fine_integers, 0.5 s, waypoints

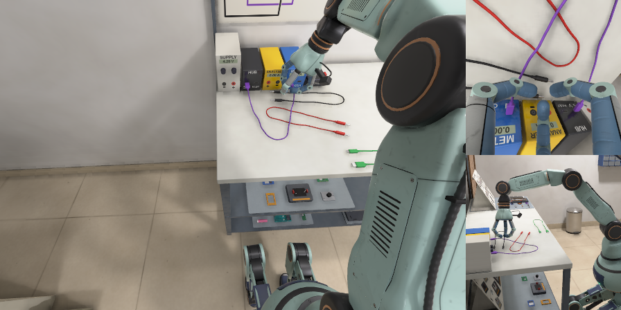R 580 -8 55, 6 31 -95, 19 93 31, 20, tips 0 -18 132, 16 9 133, -15 9 133. Base. Camera 74 205 451, 55 -4 -84, -7 -100 0
58001,-780,5473,3082,30562,4939,1984,0,-1791,13250,1567,901,13295,-1541,887,13275,0,0,0

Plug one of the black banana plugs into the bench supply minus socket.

58007,-347,4696,1015,30926,4687,2001,0,-1821,13290,1579,901,13288,-1570,898,13292,5,0,0
